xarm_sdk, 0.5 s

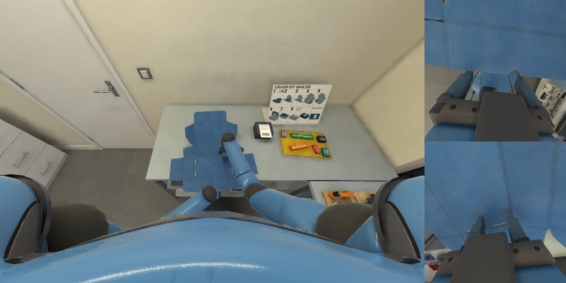R 511 -85 43, -1 1 -100, 100 0 -1, 50. L 285 15 -4, 20 0 -98, 0 -100 0, 94. Base. Head 0 58. Camera 99 0 904, 53 0 -85, 0 -100 0
right.set_servo_cartesian([510.8, -85.1, 42.6, -179.4, -0.3, 89.9])
right.set_gripper_position(452)
left.set_servo_cartesian([285.1, 14.9, -3.6, -179.9, -11.6, 0.2])
left.set_gripper_position(850)
base.move(0.0, 0.0, 0.0)
head.move(0.0, 58.0)

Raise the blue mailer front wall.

right.set_servo_cartesian([534.7, -86.5, 35.9, -179.5, -0.3, 89.9])
left.set_servo_cartesian([318.5, 14.9, -4.4, -180.0, -13.5, 0.2])
